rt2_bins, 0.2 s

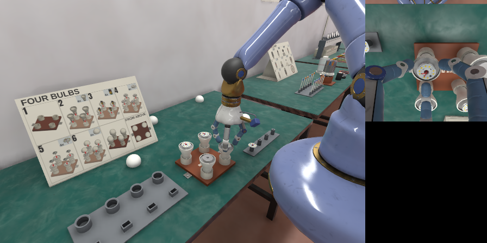R 331 -180 96, 0 0 -100, 90 43 0, 46, tips 0 -31 146, 27 16 146, -27 16 146. Base. Camera 348 415 491, 20 -86 -47, -98 -22 -2

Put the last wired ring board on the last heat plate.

0 128 127 135 128 128 128 172 128 128 128 128 128 128 128 128 128 128 128 128
